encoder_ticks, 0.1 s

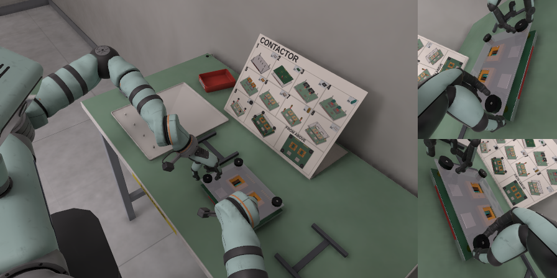R joints 67 66 -55 118 81 -73 59, 512 -155 917, 0 0 -100, 86 51 0, 11, tips 13 23 104, 13 57 105, 5 37 61. L joints 98 48 -87 112 74 -67 87, 504 15 916, 1 0 -100, -87 50 0, 27, tips 12 -12 104, 13 -66 105, 5 -37 63. Torso joints 206. Base. Camera 211 -488 1647, 36 61 -70, 86 -51 0
2812,2804,1420,3388,2971,1221,2723,11,13,23,104,13,57,105,5,37,61,3161,2598,1059,3327,2889,1282,3042,27,12,-12,104,13,-66,105,5,-37,63,206,0,0,2048

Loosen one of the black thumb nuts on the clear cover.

2812,2804,1420,3388,2972,1221,2723,0,14,35,101,15,44,101,5,37,57,3161,2598,1059,3327,2889,1282,3042,27,12,-12,104,13,-67,105,5,-37,62,206,0,0,2048
